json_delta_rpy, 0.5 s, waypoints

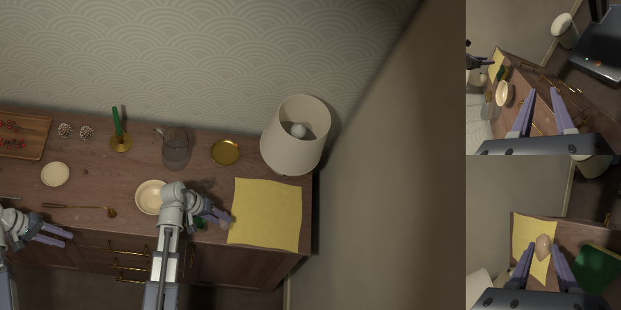R 569 -310 84, 0 -66 -75, -2 75 -66, 35. L 445 156 99, 0 -72 -69, -58 56 -59, 29. Camera 41 -225 1599, 45 -6 -89, 9 -99 11

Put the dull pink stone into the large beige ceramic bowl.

{"right": {"position": {"x": 44.1, "y": 174.0, "z": 24.0}, "rotation": {"roll": -2.9, "pitch": 24.1, "yaw": 23.1}, "grip": 0.31}, "left": {"position": {"x": -0.1, "y": 0.1, "z": 0.0}, "rotation": {"roll": -0.1, "pitch": 0.0, "yaw": 0.0}}}
